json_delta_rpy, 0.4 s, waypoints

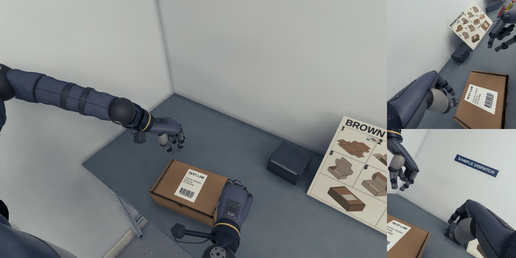R 461 -148 1052, 65 24 -72, 75 -2 66, 3, tips 15 34 125, 16 59 125, 6 44 74, -9 40 66, -21 39 59. L 520 60 1069, 0 -10 -100, -77 63 -6, 0, tips 15 -36 124, 16 -57 126, 6 -44 74, -10 -40 66, -21 -39 60. Base. Camera 114 -277 1655, 61 39 -69, 47 -88 -9

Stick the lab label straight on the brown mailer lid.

{"right": {"position": {"x": 9.2, "y": -50.2, "z": 21.6}, "rotation": {"roll": 0.2, "pitch": -0.1, "yaw": -0.2}, "grip": 0.55, "thumb": {"thumb_x": 0.0, "thumb_y": -34.6, "thumb_z": 0.2}, "index": {"index_x": -0.8, "index_y": 35.1, "index_z": 0.2}, "middle": {"middle_x": 0.0, "middle_y": 0.0, "middle_z": -0.1}, "ring": {"ring_x": -0.1, "ring_y": 0.1, "ring_z": -1.5}, "little": {"little_x": 0.2, "little_y": -0.1, "little_z": 0.0}}, "left": {"position": {"x": -21.3, "y": -0.7, "z": 43.0}, "rotation": {"roll": 0.3, "pitch": 0.2, "yaw": -0.1}, "grip": 0.51, "thumb": {"thumb_x": 0.0, "thumb_y": 35.3, "thumb_z": -0.3}, "index": {"index_x": -0.8, "index_y": -35.9, "index_z": -0.4}, "middle": {"middle_x": 0.0, "middle_y": 0.0, "middle_z": 0.1}, "ring": {"ring_x": -0.4, "ring_y": 0.2, "ring_z": 0.3}, "little": {"little_x": 0.4, "little_y": -0.2, "little_z": 0.4}}}
